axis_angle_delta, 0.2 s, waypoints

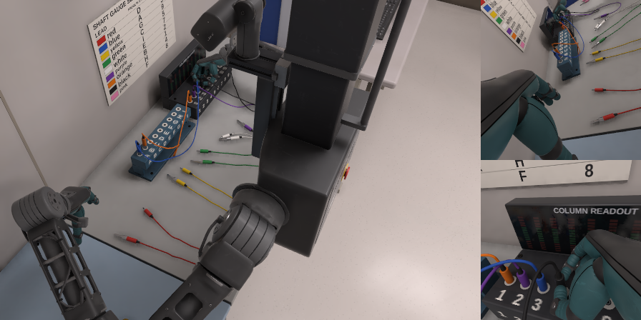R 541 -456 71, -1 63 -77, 100 2 0, 2, tips 17 34 107, 18 57 108, 6 45 63, -10 43 56. L 444 287 226, 0 0 -100, -34 94 0, 96, tips 15 12 123, 21 -106 124, 4 -106 125, -13 -107 122. Base. Camera -126 666 1148, 26 -60 -76, -90 -43 3

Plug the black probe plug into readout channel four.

right position: 0.1 -0.1 0.0; gripper: 0.0; thumb: 0.2 1.2 -0.7; index: 0.3 -1.2 -0.8; middle: 0.0 0.0 0.0; ring: 0.0 0.0 0.0
left position: 0.0 0.0 0.0
